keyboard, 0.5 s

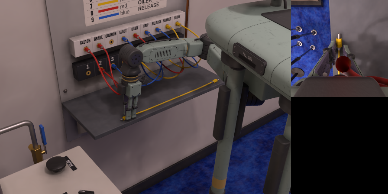R -73 812 1188, -7 100 -5, -59 0 81, 19. Base. Camera 1637, 0 53 85, 100 1 0

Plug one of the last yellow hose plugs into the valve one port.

> f5 e1 x19
